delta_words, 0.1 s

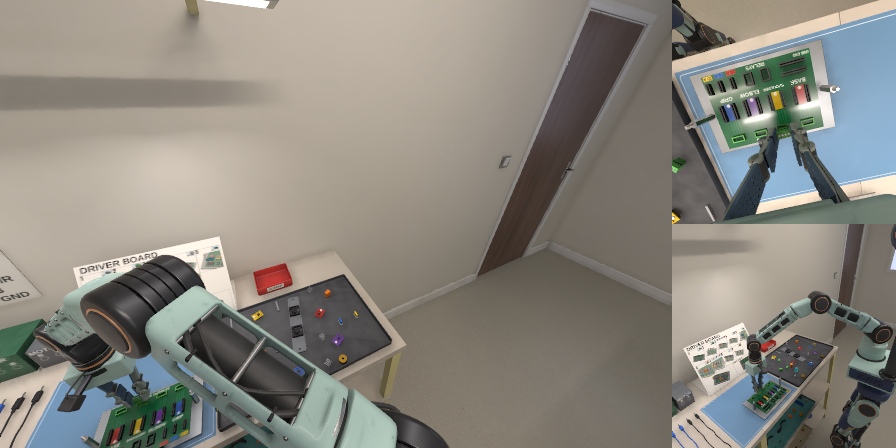R -518 676 275, 0 100 0, -90 0 -44, 22. Base. Camera 741, 0 51 86, 100 0 0

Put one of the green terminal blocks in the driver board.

R down 1 tipaway 0 close 22 B500500500
